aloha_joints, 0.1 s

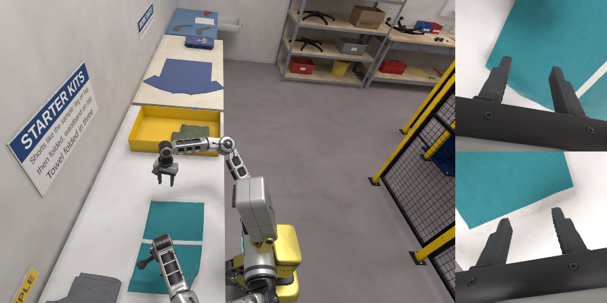R joints -37 135 40 78 133 -88 -63, 479 -324 992, 3 15 -99, 98 -18 0, 50. L joints 125 24 -110 96 121 -83 81, 423 75 932, 0 0 -100, 28 -96 0, 48. Torso joints 257. Base. Camera 295 496 2010, -9 -72 -68, -99 3 11
[2.184, 0.421, -1.928, 1.678, 2.116, -1.449, 1.409, 0.43, -0.638, 2.361, 0.691, 1.354, 2.323, -1.528, -1.094, 0.46, 0.257, 0.000, 0.000, 0.000]

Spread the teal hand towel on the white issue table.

[2.161, 0.447, -1.908, 1.747, 2.083, -1.435, 1.312, 0.41, -0.637, 2.362, 0.691, 1.354, 2.323, -1.528, -1.094, 0.46, 0.257, 0.000, 0.000, 0.001]
